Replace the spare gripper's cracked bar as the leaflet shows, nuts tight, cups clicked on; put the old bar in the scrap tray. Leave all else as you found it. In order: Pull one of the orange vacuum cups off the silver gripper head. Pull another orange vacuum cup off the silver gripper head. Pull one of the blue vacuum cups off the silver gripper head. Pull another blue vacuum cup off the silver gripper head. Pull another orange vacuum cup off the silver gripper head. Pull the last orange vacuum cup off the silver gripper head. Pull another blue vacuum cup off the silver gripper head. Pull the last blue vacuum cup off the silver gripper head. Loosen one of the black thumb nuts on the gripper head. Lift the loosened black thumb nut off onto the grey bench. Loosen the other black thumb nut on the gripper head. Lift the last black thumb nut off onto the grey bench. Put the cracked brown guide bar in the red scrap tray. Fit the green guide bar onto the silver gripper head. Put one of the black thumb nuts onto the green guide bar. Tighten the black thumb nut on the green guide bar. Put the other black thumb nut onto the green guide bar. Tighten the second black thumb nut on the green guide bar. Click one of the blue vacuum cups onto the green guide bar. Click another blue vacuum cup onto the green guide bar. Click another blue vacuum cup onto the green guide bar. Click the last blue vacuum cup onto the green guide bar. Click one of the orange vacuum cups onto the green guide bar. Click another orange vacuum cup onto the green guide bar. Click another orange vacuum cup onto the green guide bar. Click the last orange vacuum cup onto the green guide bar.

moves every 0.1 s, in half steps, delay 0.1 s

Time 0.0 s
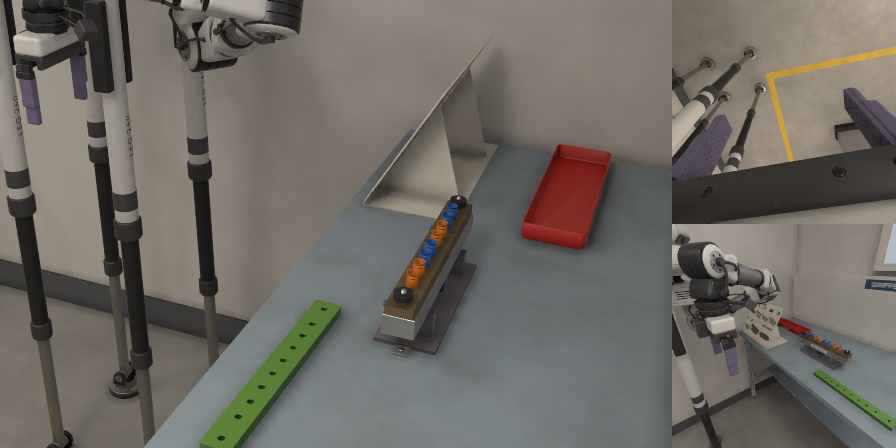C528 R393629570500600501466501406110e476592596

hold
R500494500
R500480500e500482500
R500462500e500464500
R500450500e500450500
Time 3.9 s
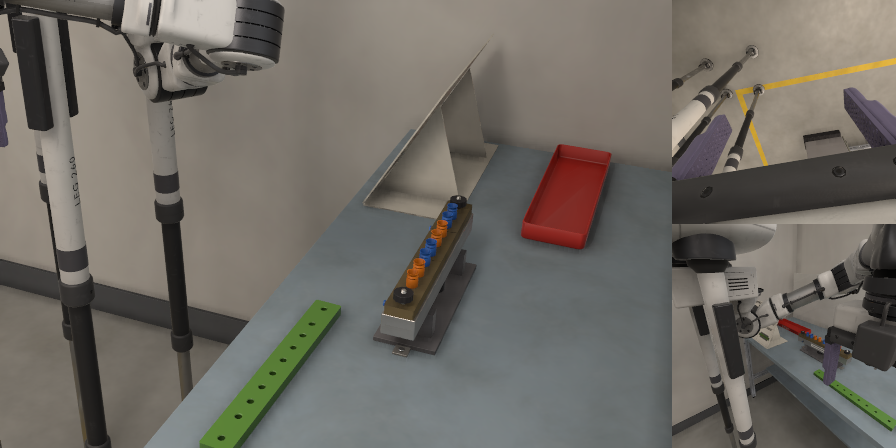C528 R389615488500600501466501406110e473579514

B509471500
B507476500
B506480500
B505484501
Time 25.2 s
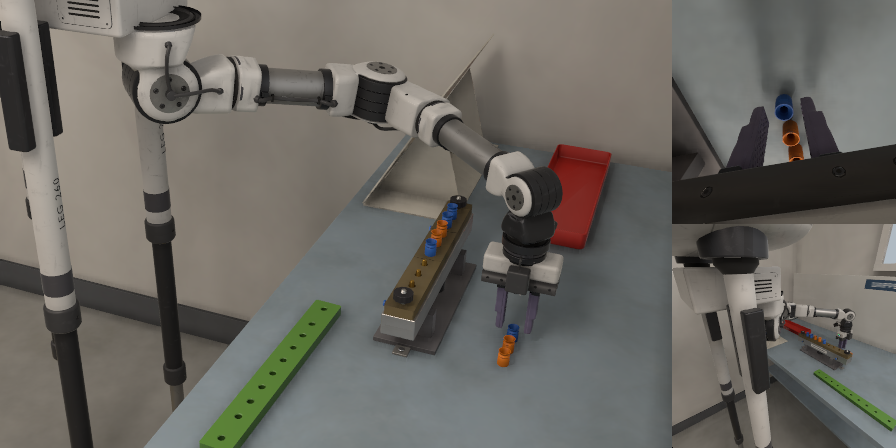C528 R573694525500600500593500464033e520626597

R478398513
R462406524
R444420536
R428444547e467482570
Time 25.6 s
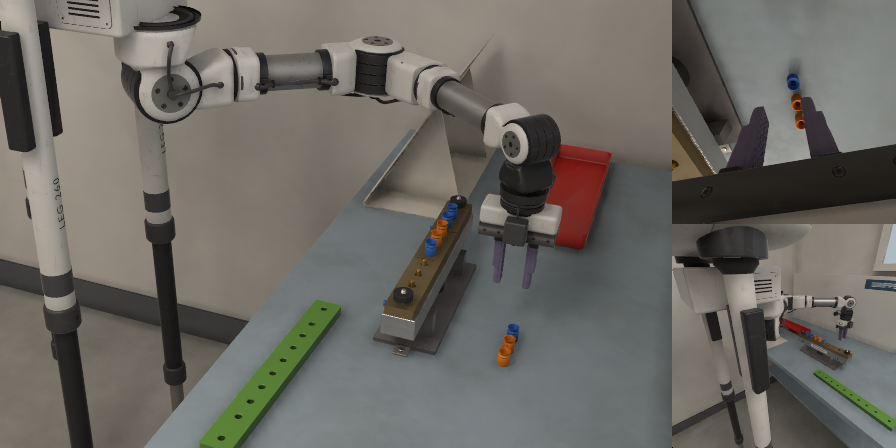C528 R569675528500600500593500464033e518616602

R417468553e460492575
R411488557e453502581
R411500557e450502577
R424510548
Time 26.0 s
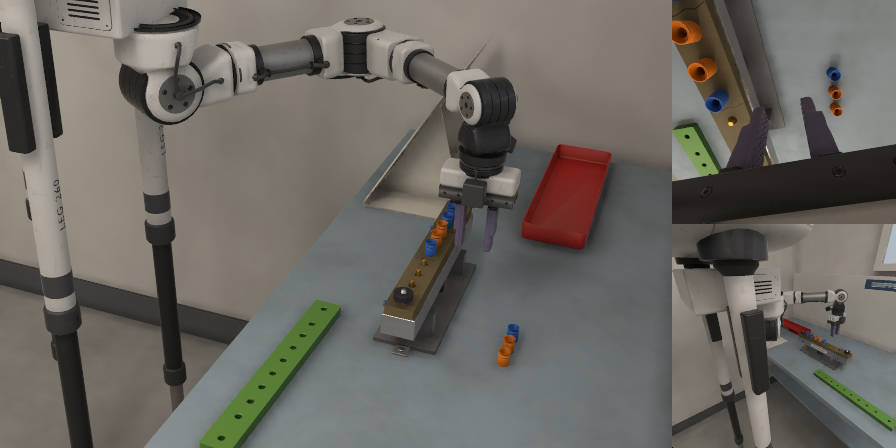C528 R554667538501600500593499464033e511613617

R440532538
R464542524
R484544509
R494532501
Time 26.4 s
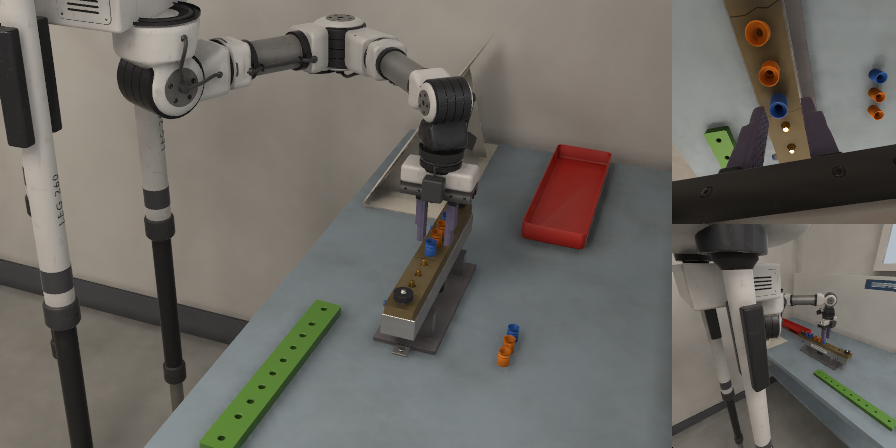C528 R541671546500600500593500464033e503615628

hold
R500504500
hold
hold
R500496500500500500467
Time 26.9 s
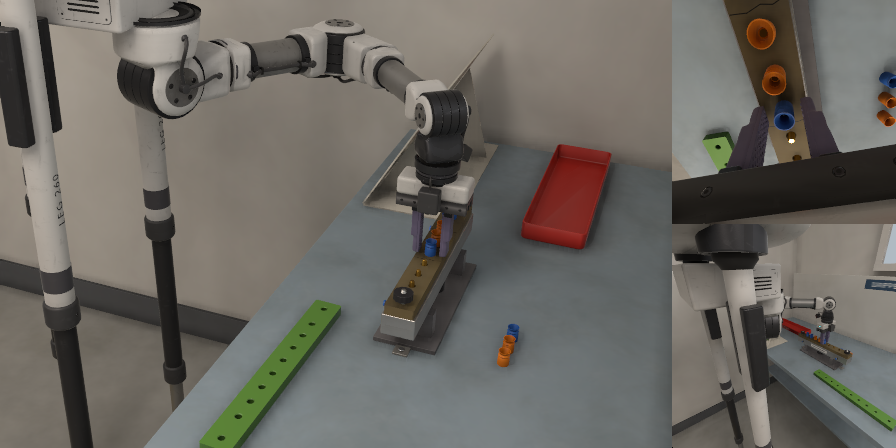C528 R541675546500600500593500464033e503617628

hold
hold
hold
R500500500
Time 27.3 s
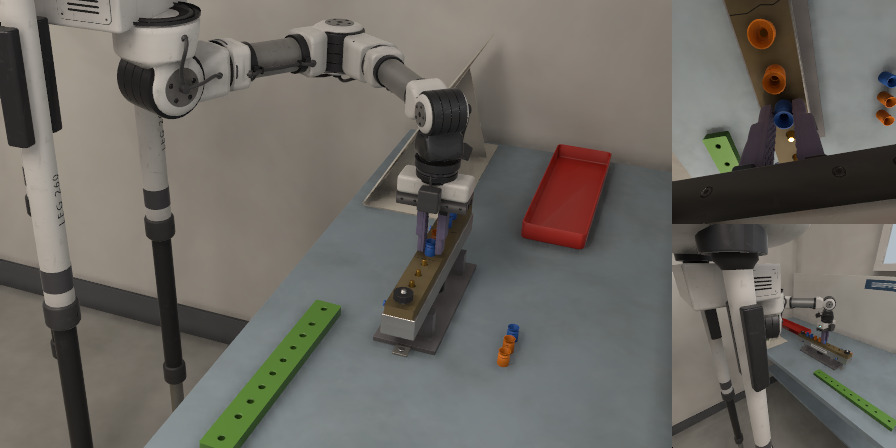C528 R541674546500600500593500464017e503617628

hold
R502488500
R502468500
R521454492
R553458481
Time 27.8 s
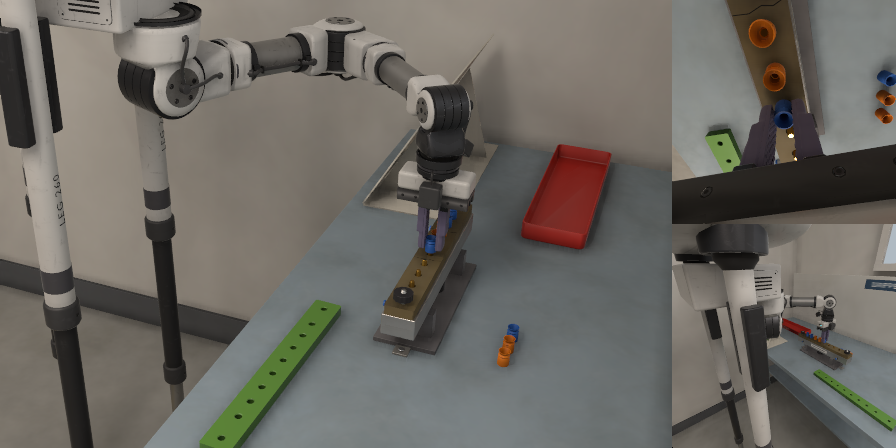C528 R541671546500600500593500464017e503616628

R582480469
R597496464
R601508463
R597522464
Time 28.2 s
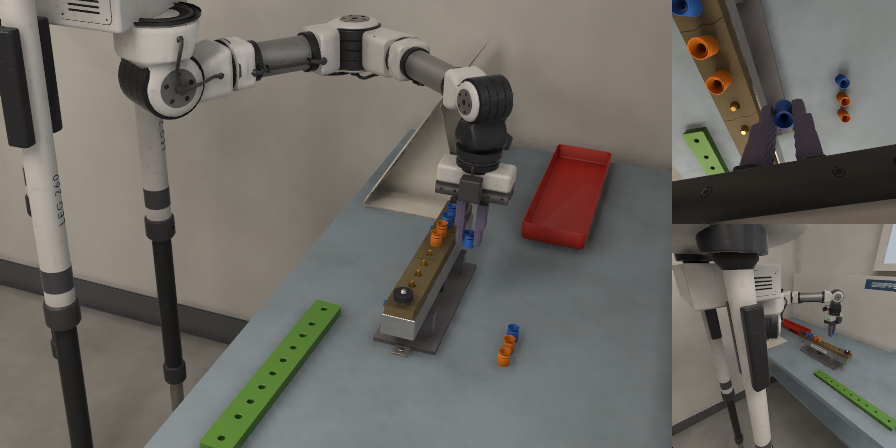C528 R557667540499600500593501464017e510612619

R587546468
R572570473
R552590483
R531596490
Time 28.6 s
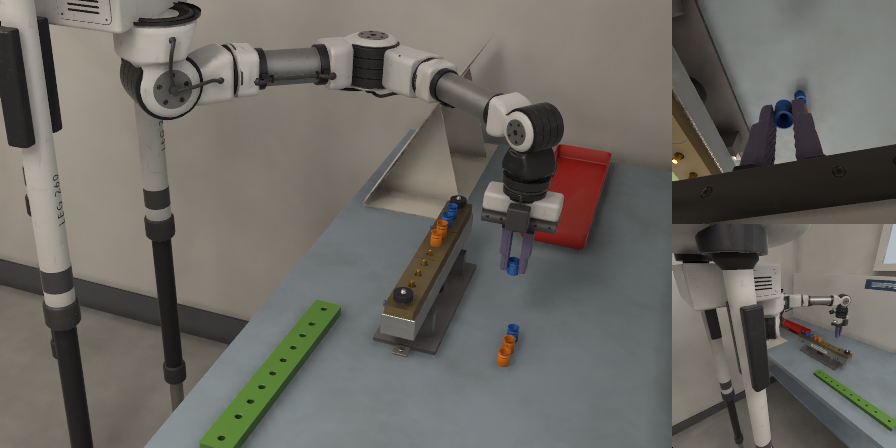C528 R573677534499600500593501465017e517616606

R513592495
R504580499e496548493
R502564500
R500552500
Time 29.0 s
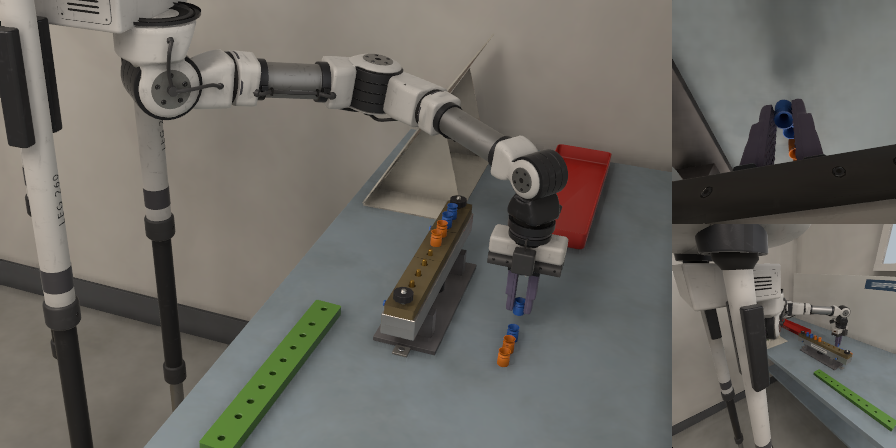C528 R576694533500600500594500465017e518625601

R500532500
R500514500
hold
hold
hold
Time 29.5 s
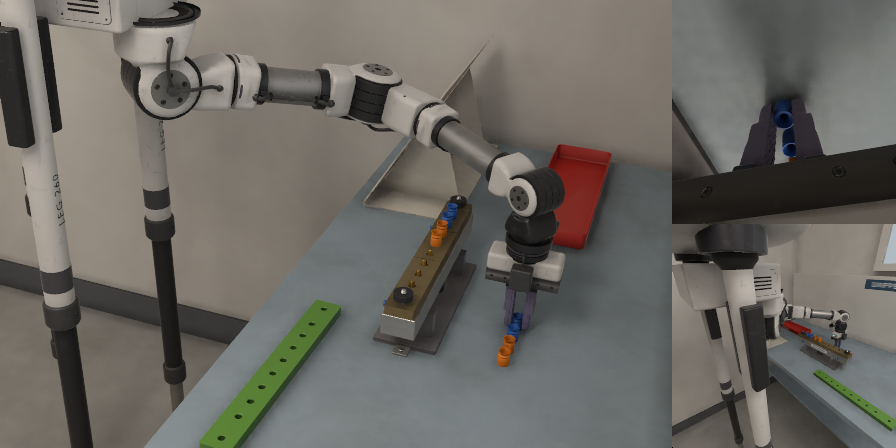C528 R576700533500600500593500464017e518629600

R498502500500500500516
hold
hold
R500502500
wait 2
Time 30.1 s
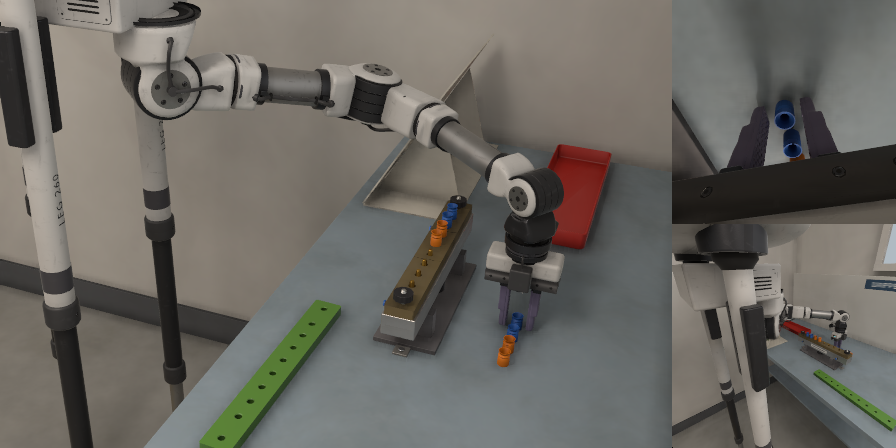C528 R576700533500600500593500464033e518629601

R500496500
R500476500
R500450500
R498420500
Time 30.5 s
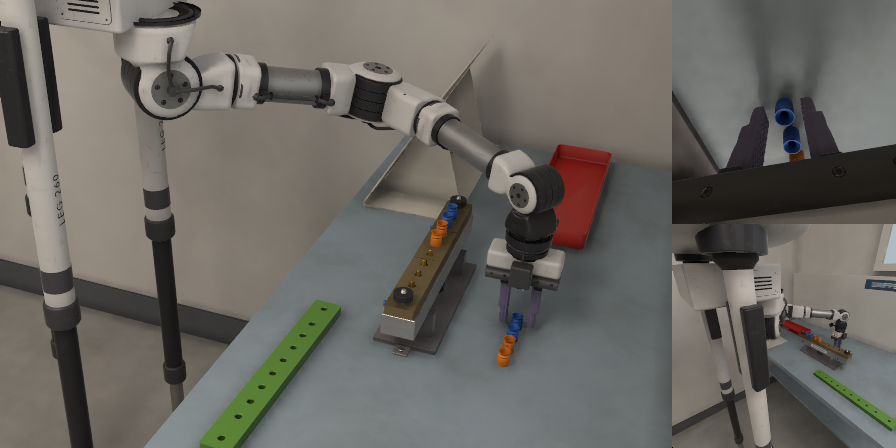C528 R576697533500600500593500464033e518628601

R495404503
R485398509
R473402520
R453414532
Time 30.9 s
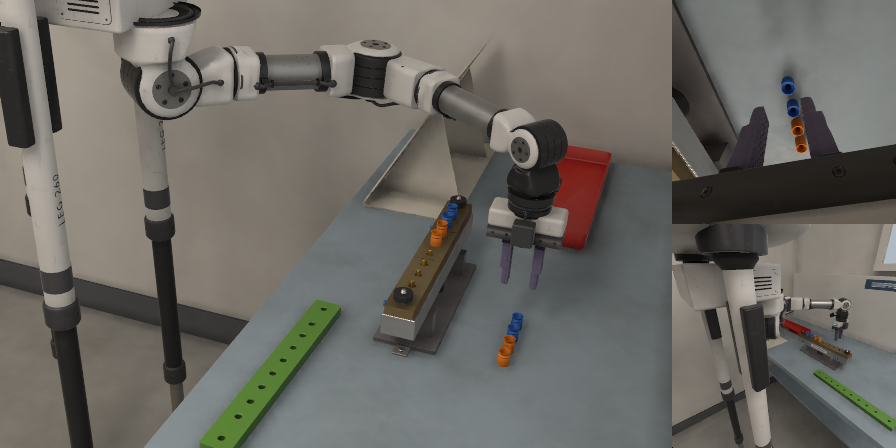C528 R574679534500600500593500464033e518619604

R435430544
R421456553
R413478556e449498580
R411496557
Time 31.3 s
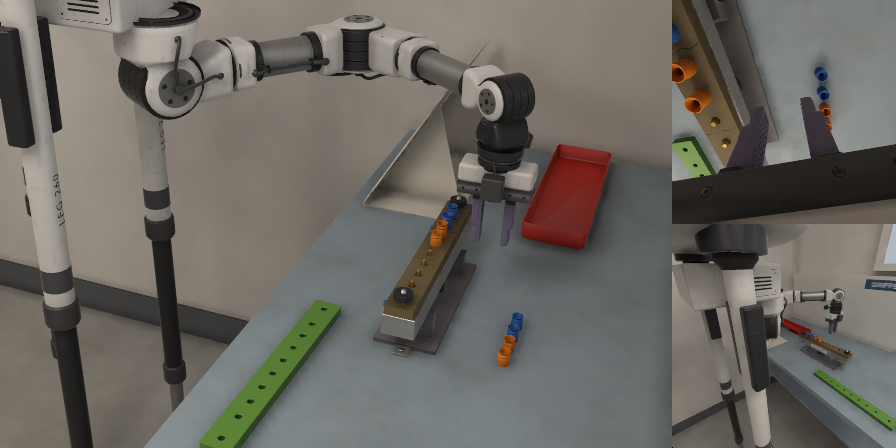C528 R561666543501600500593499464033e512612616

R415506554
R433518544
R451534532
R475544517
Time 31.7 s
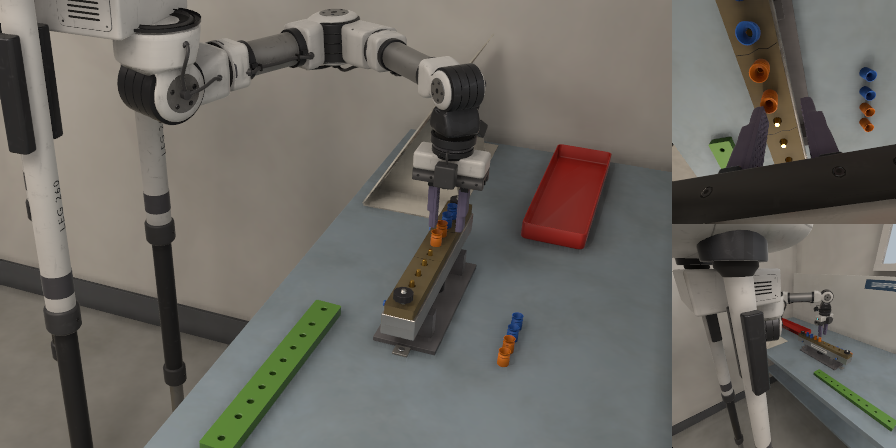C528 R546668553501600500593499464033e501613630

R491542506
R498526500
hold
hold
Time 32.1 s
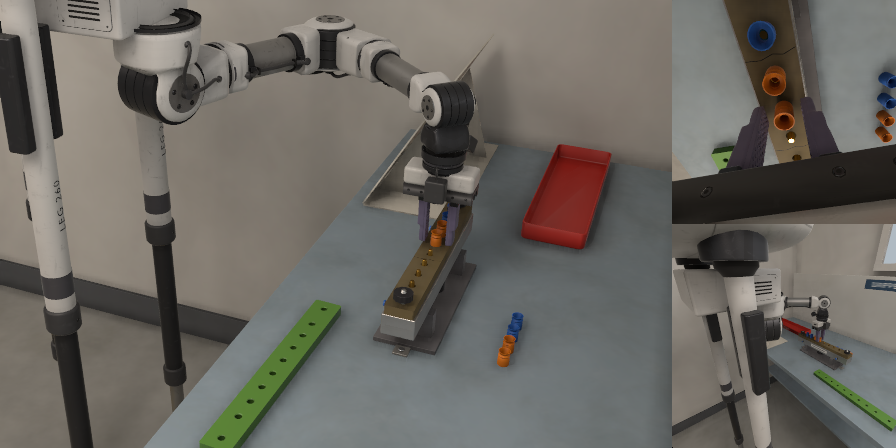C528 R544675554500600500593500464033e499617633

hold
hold
hold
R502504500
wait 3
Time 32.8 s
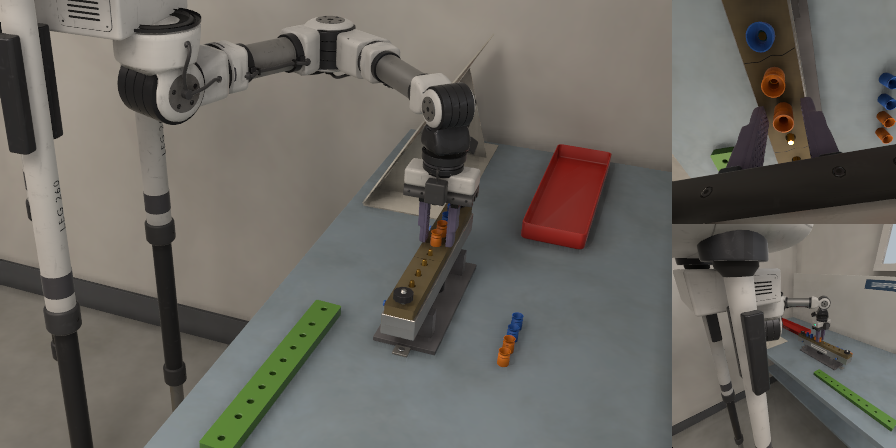C528 R544675554500600500593500464033e499617633

R500506500500500500467
hold
hold
hold
hold
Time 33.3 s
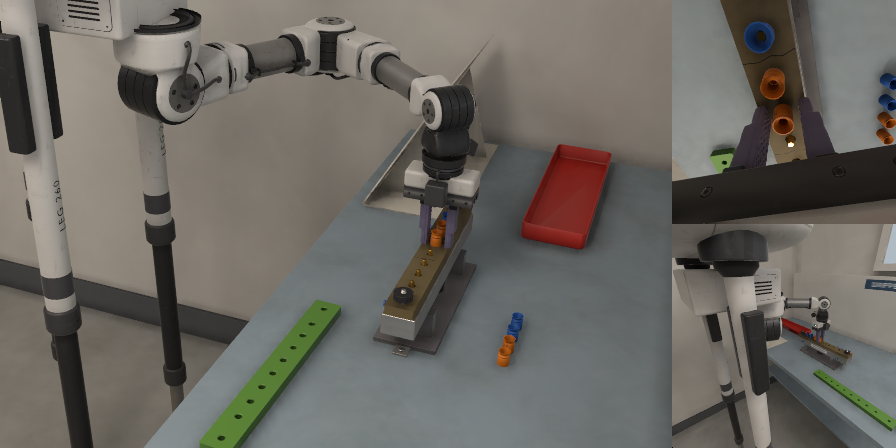C528 R544676554500600500593500464021e499617632

hold
R502490500
R502470498
R517454493
R547454482
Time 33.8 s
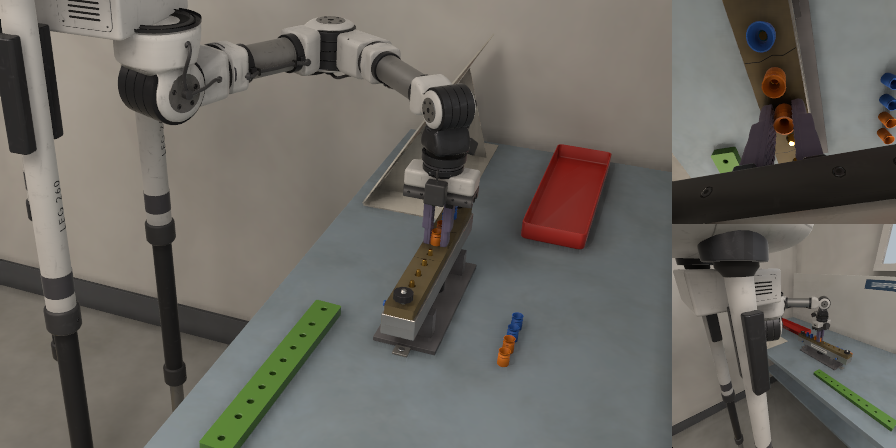C528 R544675554499600500593501464017e499616632

R576476473
R595494467
R599506464
R597520464
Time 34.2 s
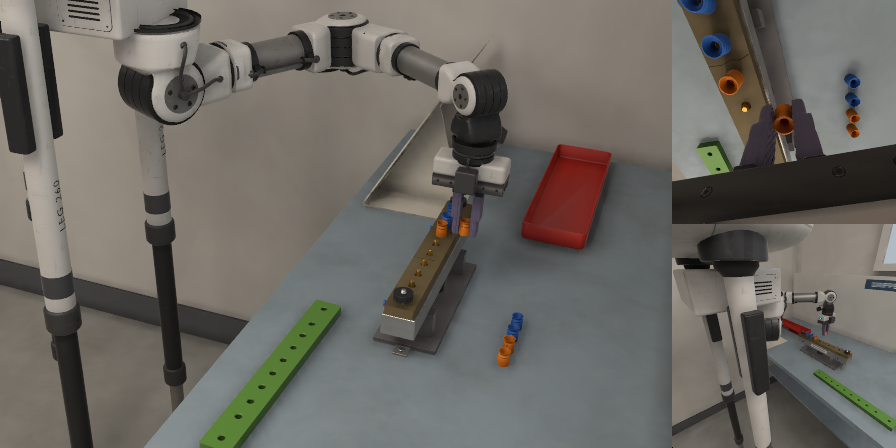C528 R557668549499600500593501464017e506613624

R589542468
R575568475
R555586481
R535594489
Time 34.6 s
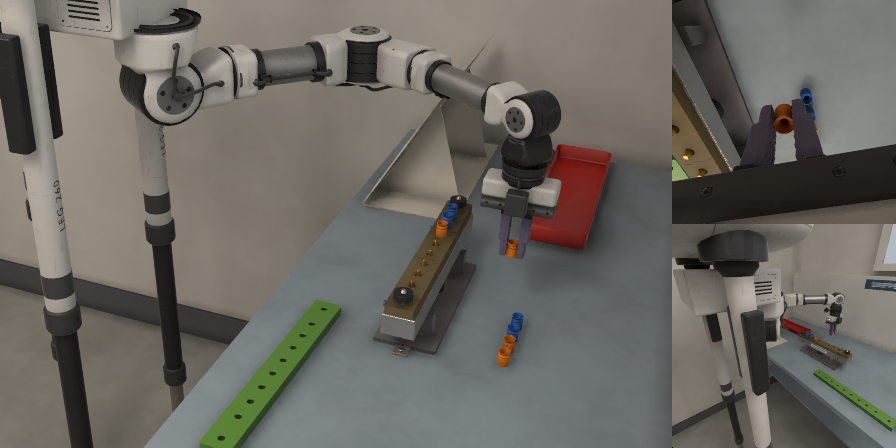C528 R574676543499600500593501464017e515616610

R517592494
R506584499
R502568500
R500552500
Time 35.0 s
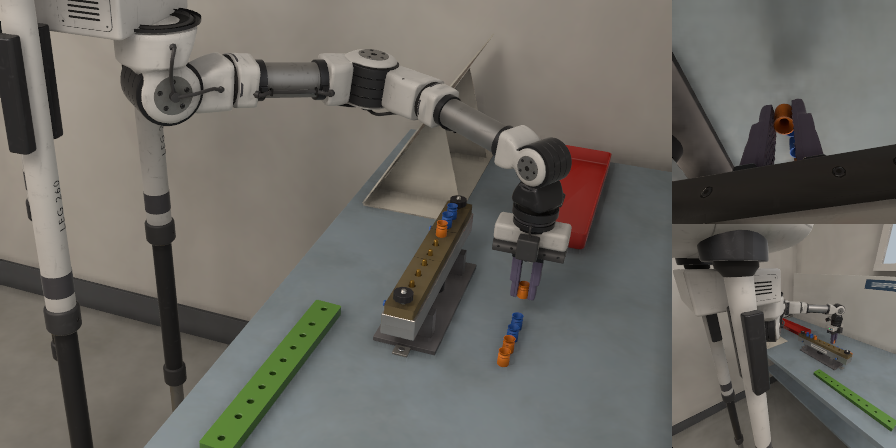C528 R579694541500600500593500464017e517625605

R500536500e496528499
R500520500e496516501
Re498508500
hold
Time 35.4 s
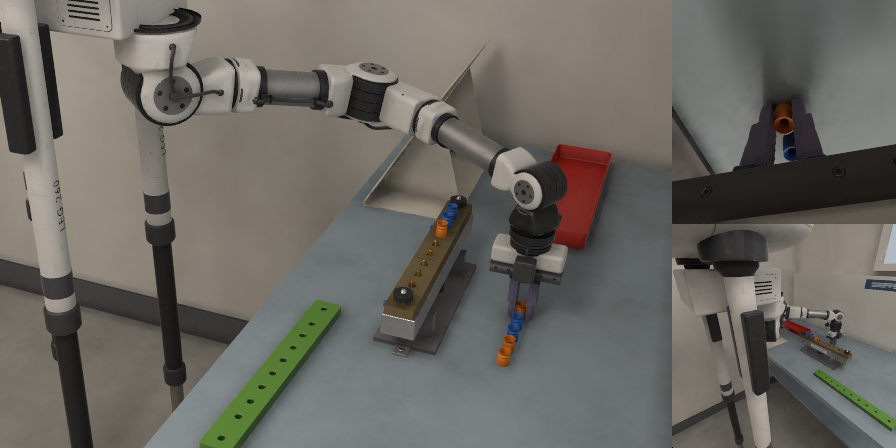C528 R579702541500600500593500464017e516630605

hold
R500500502500500500516
hold
hold
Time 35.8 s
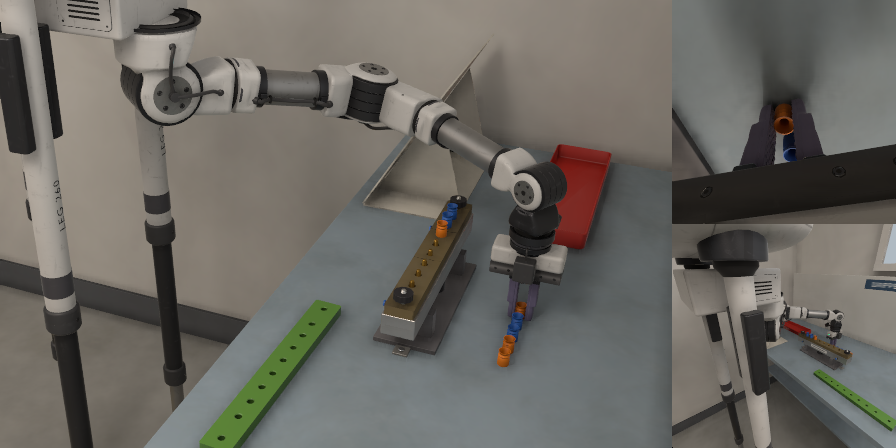C528 R579702541500600500593500464017e516630605

hold
hold
hold
R500492500
R500468500
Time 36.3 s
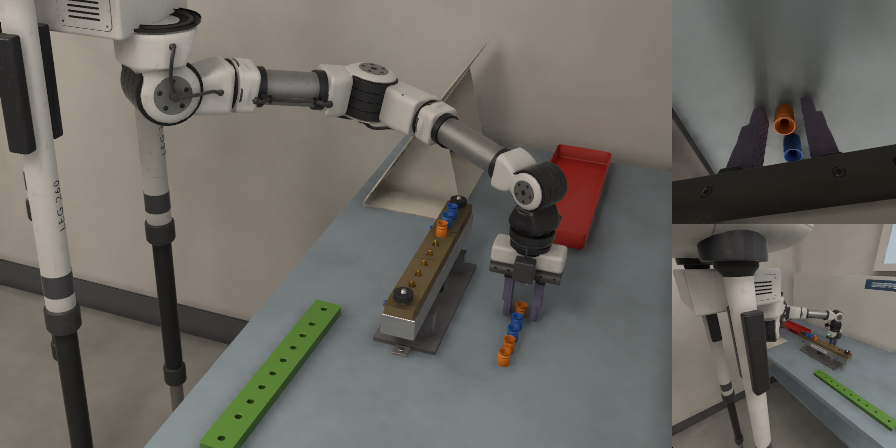C528 R579702541500600500593500464033e516630605

R498440500
R498416500
R493404504
R482398510
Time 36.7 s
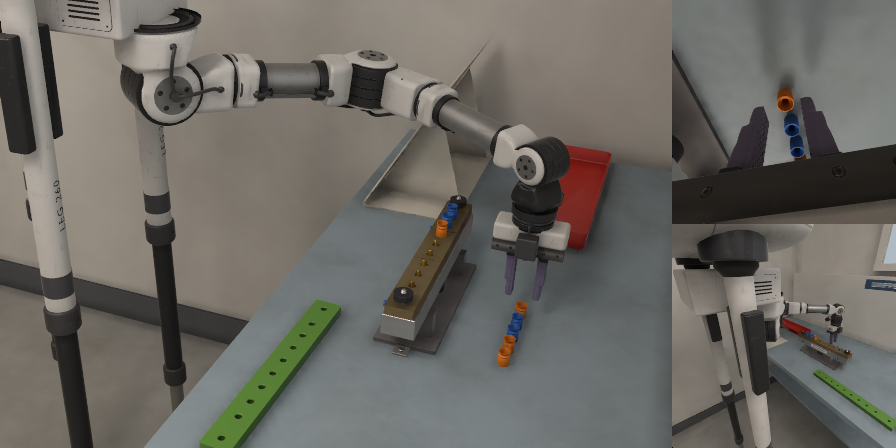C528 R579689541500600500593500465033e516625606

R465402519
R447416533
R431438544
R419464553
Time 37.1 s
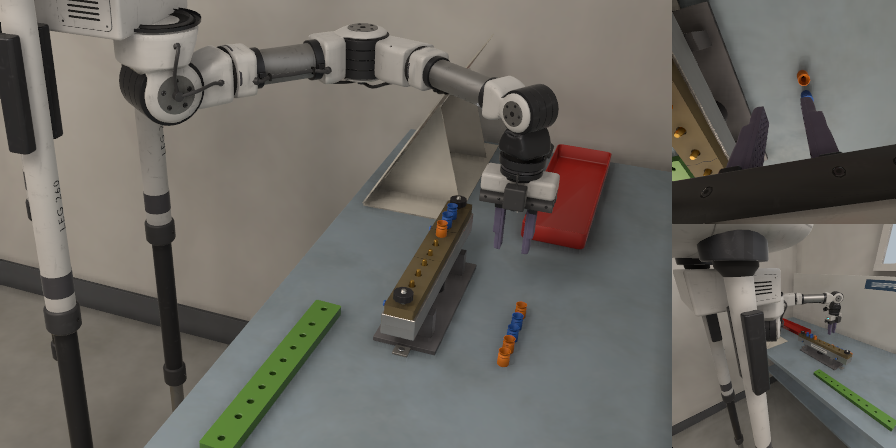C528 R571671546501600500593499464033e513615613

R411484557
R409496557e436506578
R418508551
R436526539
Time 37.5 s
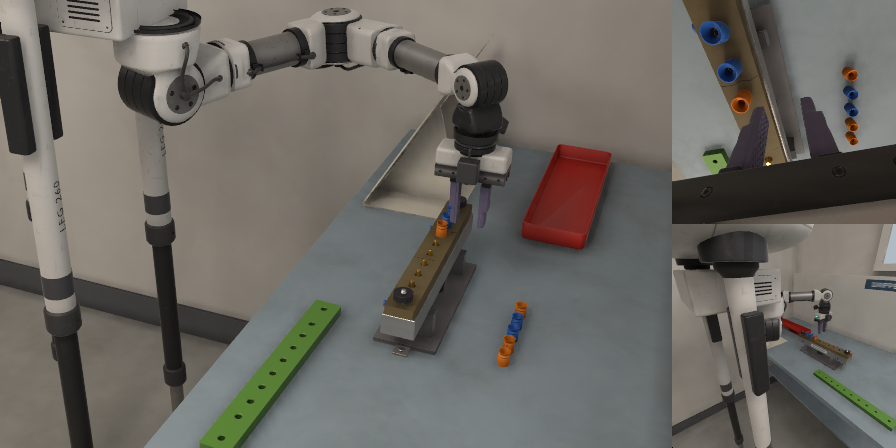C528 R554667557501600500593499464033e502612629

R458538525
R480544512
R495536505
R500520500
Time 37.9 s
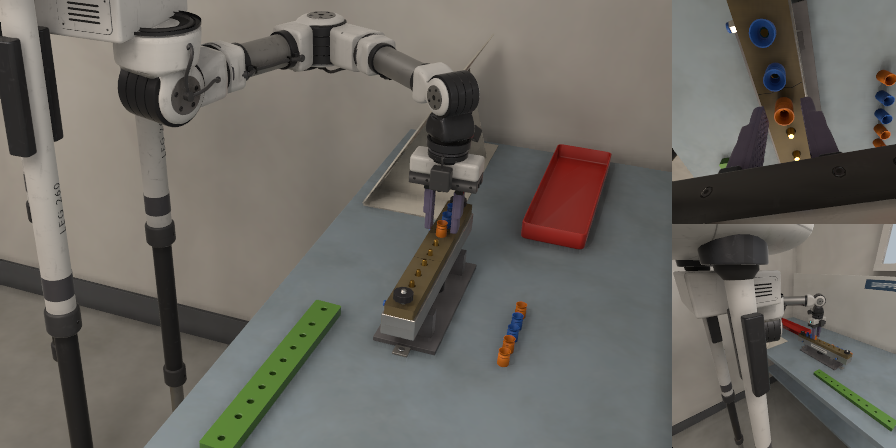C528 R547674562500600500593500464033e495616636

hold
hold
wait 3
R500496500
hold
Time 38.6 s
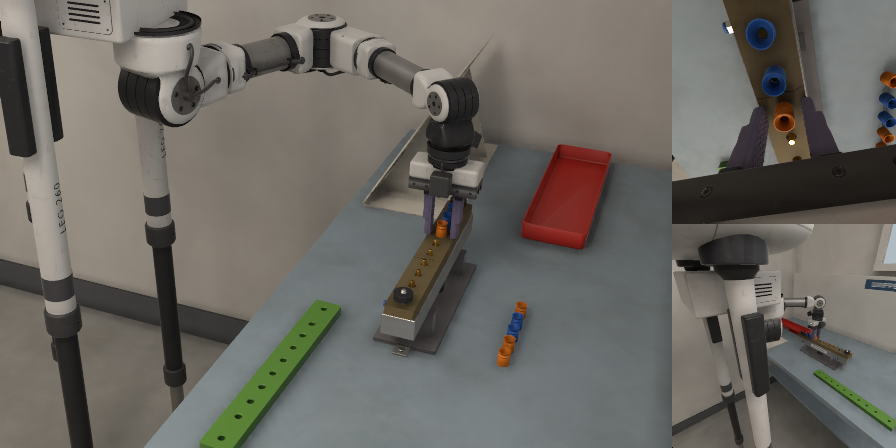C528 R547676562500600500593500464033e495617636

hold
hold
R500500500500500500467
hold
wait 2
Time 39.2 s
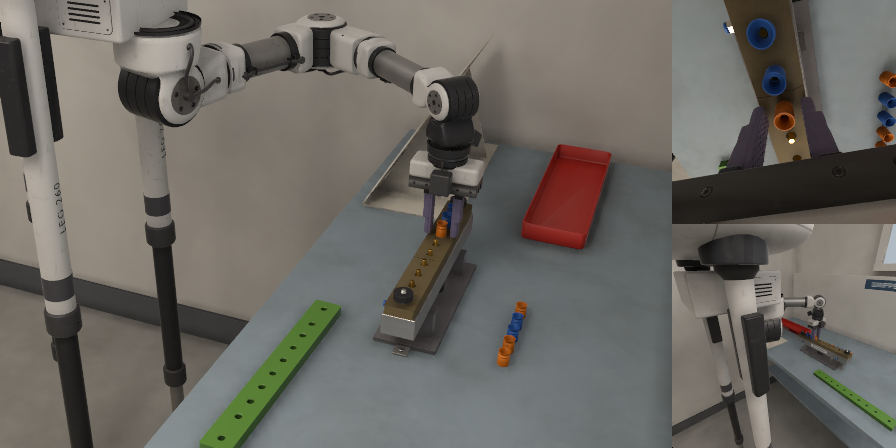C528 R547675562500600500593500464026e495617636

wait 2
R500496500
R502476500
R511458496
R540454486
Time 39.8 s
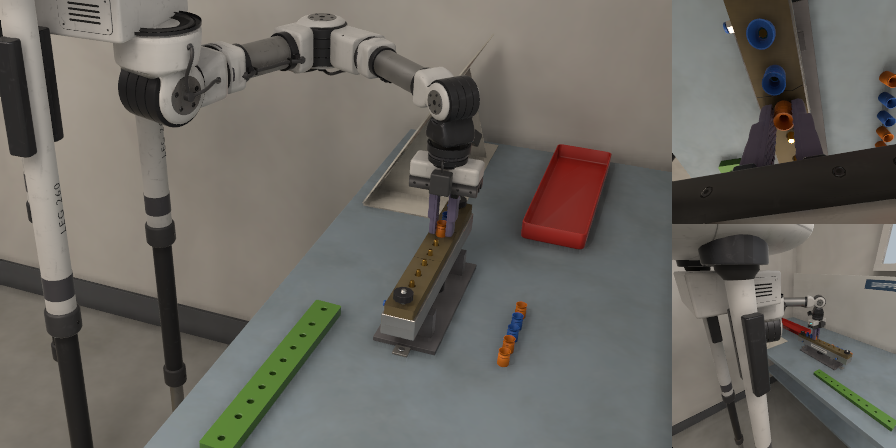C528 R547674562500600500593500464017e495616636

R570470474
R593490465
R601502463
R599518466
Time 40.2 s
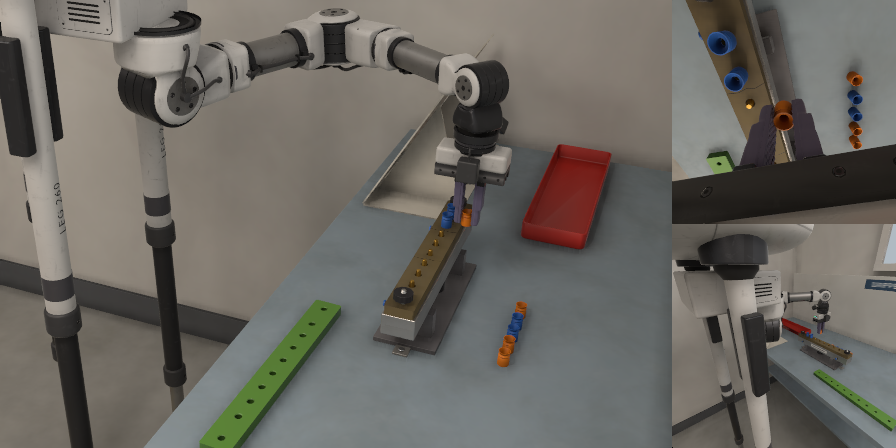C528 R559668557499600500593501464017e503613628

R591536467
R578562472
R559582480
R538594486
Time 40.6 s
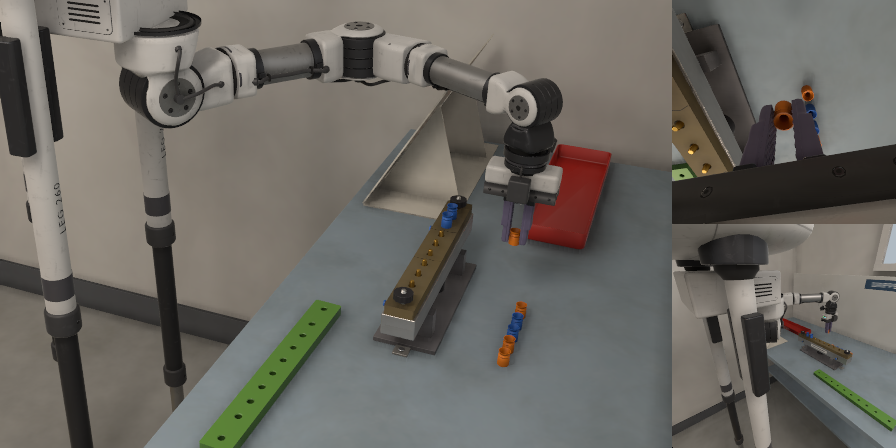C528 R577674551499600500593501464017e513615614

R521596494
R508586498
R502572500
R500556500
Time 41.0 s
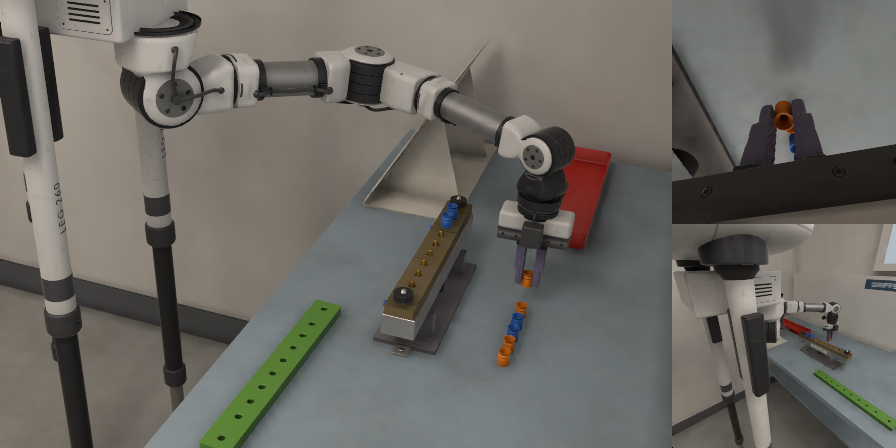C528 R582692549500600500593500464017e515624609

R500540500
R498522500
hold
hold
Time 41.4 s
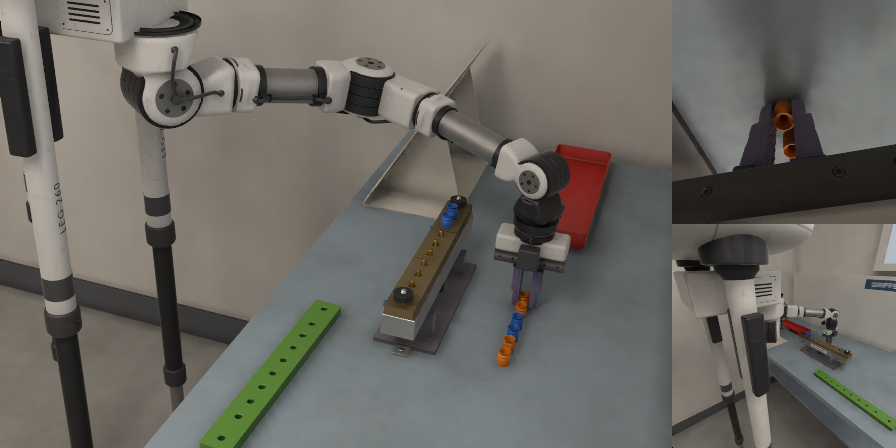C528 R582701549500600500593500464017e515628608

R500502500500500500516
hold
hold
hold
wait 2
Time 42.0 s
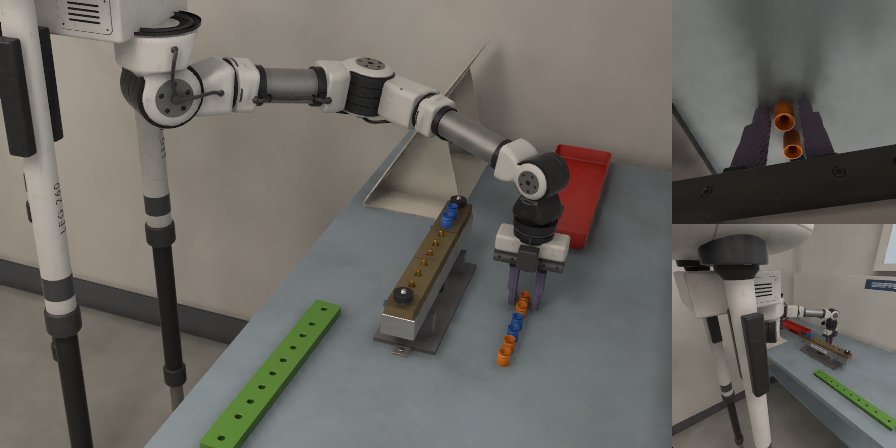C528 R582701549500600500593500464033e515629608

R500494500
R500472500
R500446500e499480506
R498420502
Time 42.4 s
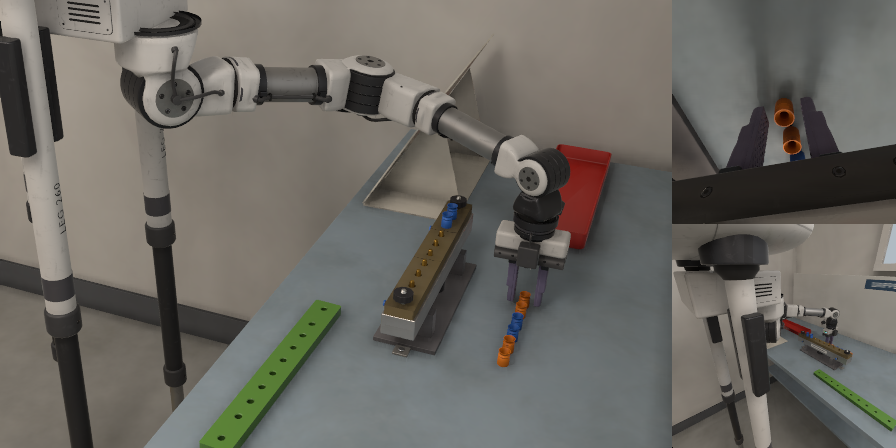C528 R582698549500600500593500464033e515628608

R493406504
R484398509
R471400518
R451414532
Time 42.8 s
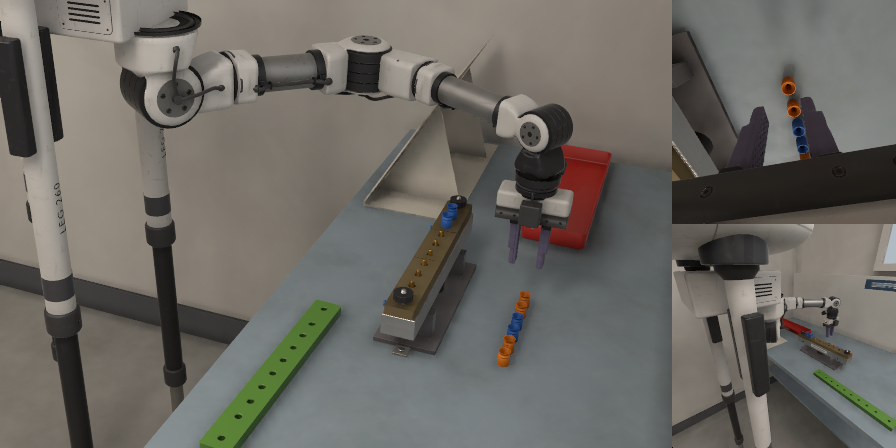C528 R580679550501600500593499464033e514619611

R433434544
R419460553
R413480556
R411494557
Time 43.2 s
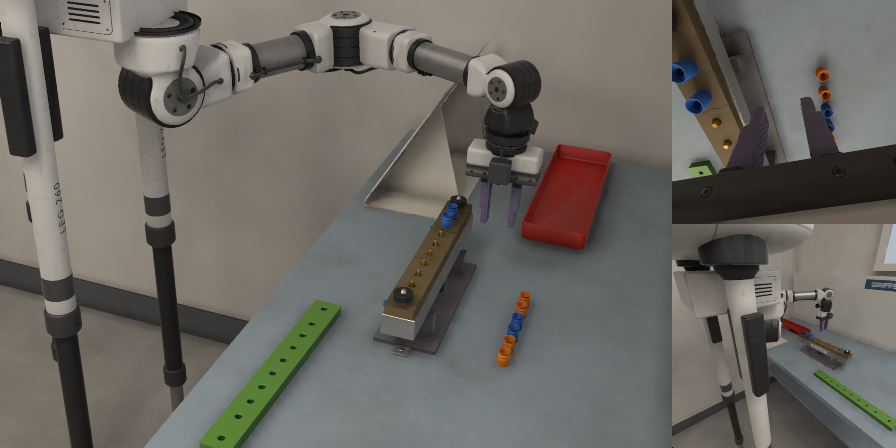C528 R566667559501600500593499464033e506612623

R417506553e436508566
R433522544e449518549
R455538529e465526531
R476542515
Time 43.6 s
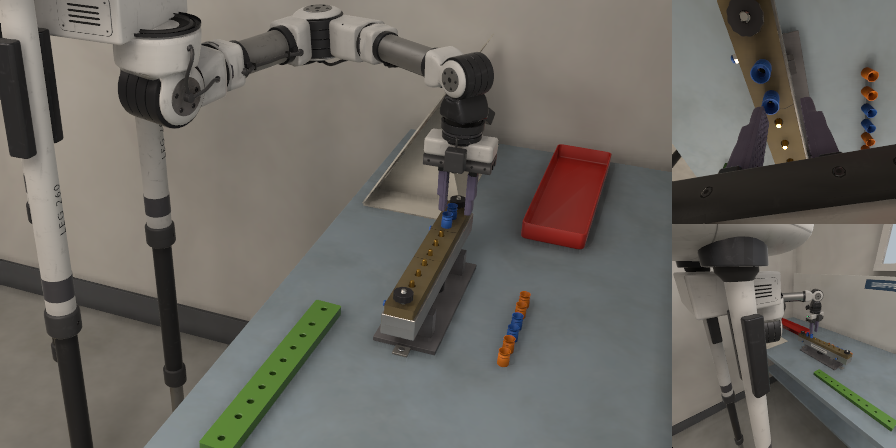C528 R552669569501600500593499464033e494613637

R491540504500500502500
R498524500
hold
hold
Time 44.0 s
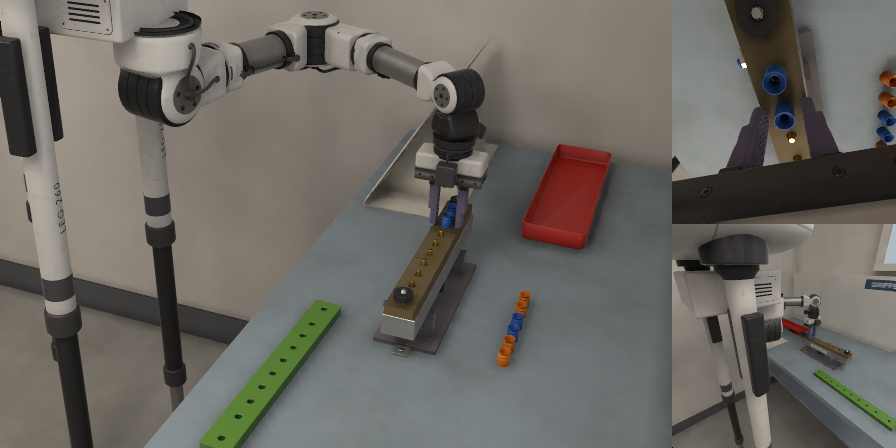C528 R550675570500600500593500464033e492617639

R500500500500500500467
hold
hold
hold
hold
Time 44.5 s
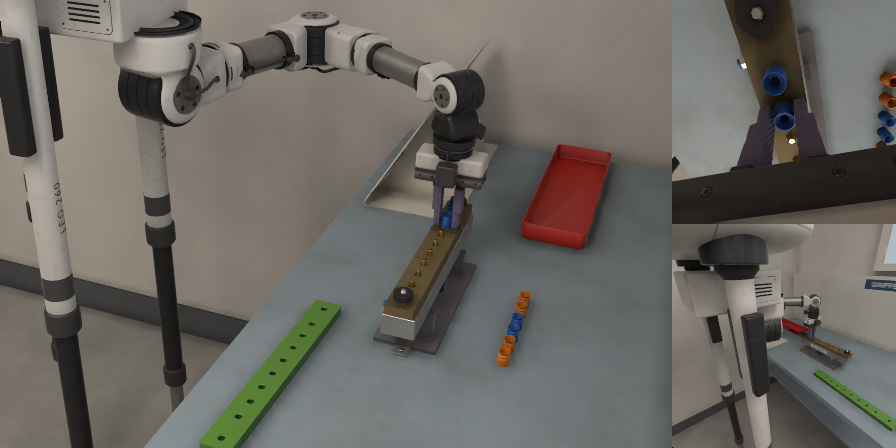C528 R550675570500600500593500464017e492617639

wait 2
R500486500
R502466500
R525454491
R557458480
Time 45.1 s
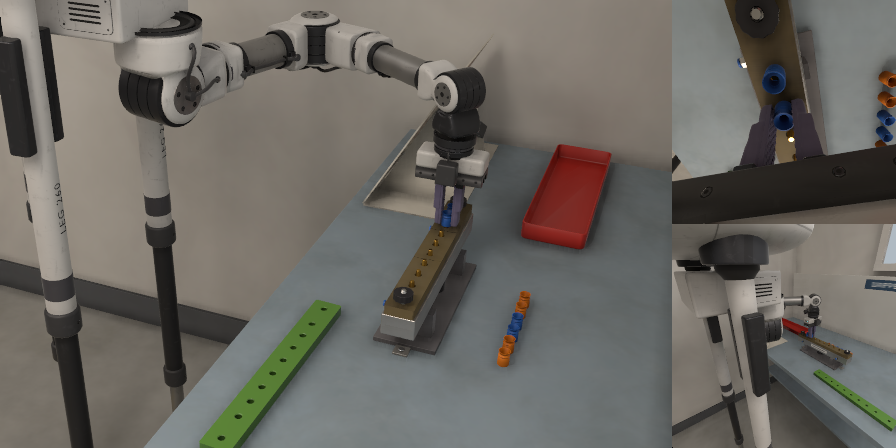C528 R550673570499600500593501464017e492616639

R584480469
R597496464
R601510463
R597526464
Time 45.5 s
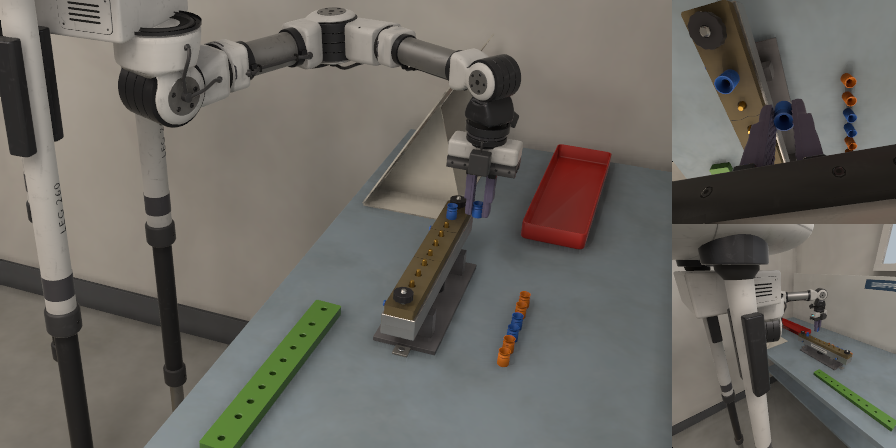C528 R564668565499600500593501464017e502613629

R585550469
R571574476
R550590484
R529596490
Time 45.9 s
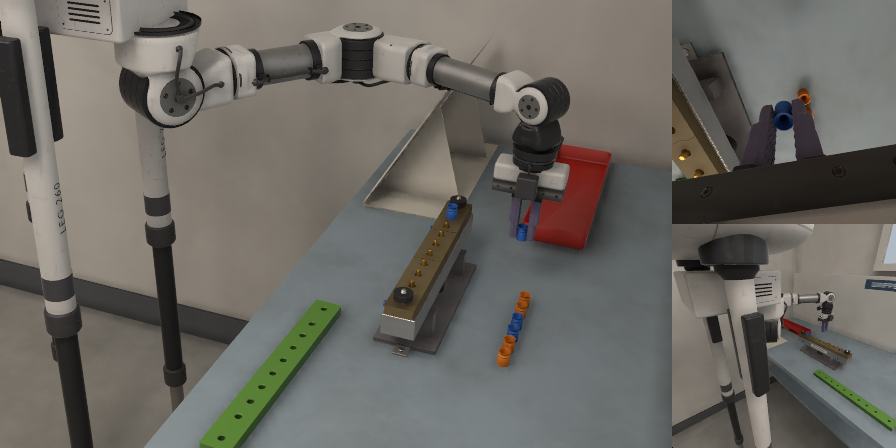C528 R581676558499600500593501464017e512617616

R513590495
R504580499
R500562500
R498550500
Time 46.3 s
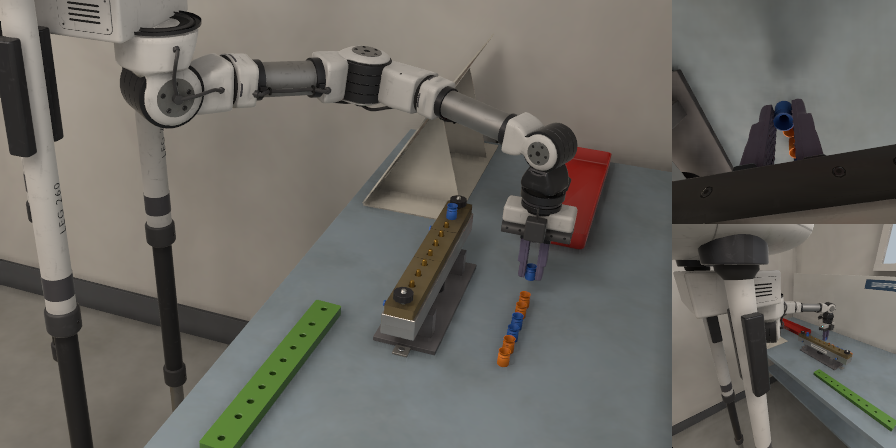C528 R585694557500600500593500465017e514625611

R500530500
R500514500
hold
hold
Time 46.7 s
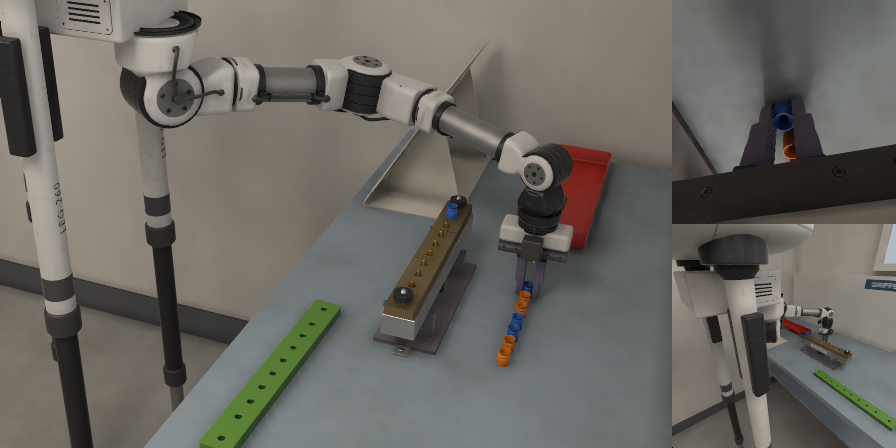C528 R585701557500600500593500464017e514628611

R500502500500500500516
hold
hold
hold
R500494500
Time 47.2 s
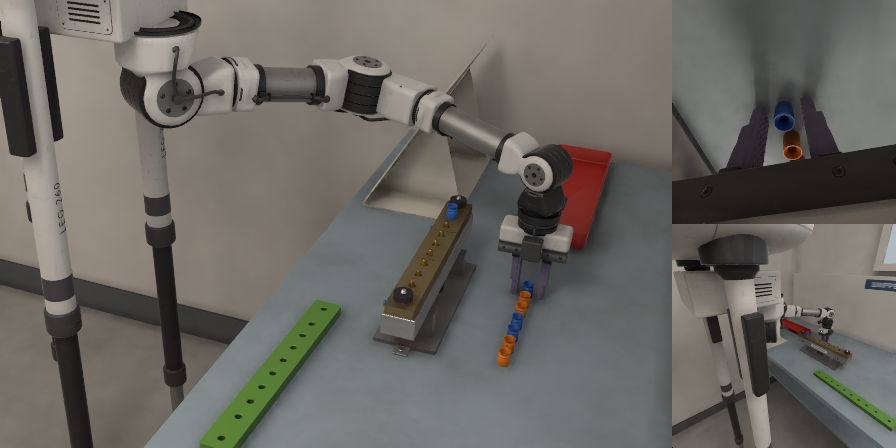C528 R585701557500600500593500464033e514629611

R500472500
R500446502e499482506
R498420502
R495406503
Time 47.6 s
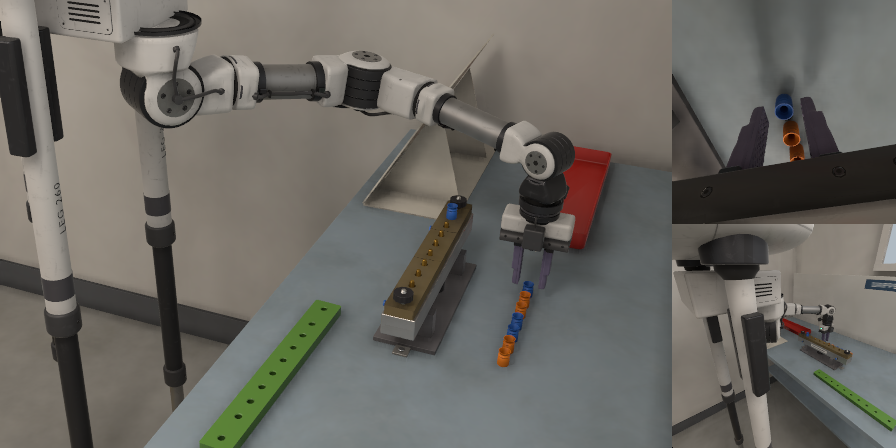C528 R585694557500600500593500464033e514626611

R483396507
R471400518
R451414532
R435434544
